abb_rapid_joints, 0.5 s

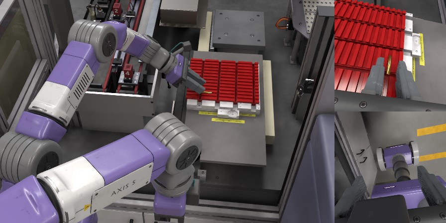R joints -42 25 0 94 -15 76 48, 360 50 332, 0 0 -100, 0 -100 0, 94. L joints 70 48 -2 70 66 48 58, 373 685 50, 77 0 -64, 0 -100 0, 24. Torso joints 381. Camera 414 -340 1061, -10 66 -74, 99 12 -2
T_ROB_R: MoveAbsJ [-41.9,24.7,0.4,93.9,-15.3,75.8,47.9], vmax, fine, tool0;
T_ROB_R: g_MoveTo 94.0;
T_ROB_L: MoveAbsJ [70.4,48.3,-1.9,69.9,65.5,47.6,58.4], vmax, fine, tool0;
T_ROB_L: g_MoveTo 23.8;
Set_torso [380.9];

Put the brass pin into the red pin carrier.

T_ROB_L: MoveAbsJ [70.4,49.8,-1.7,68.8,65.8,47.3,57.9], vmax, fine, tool0;
T_ROB_L: g_MoveTo 16.9;
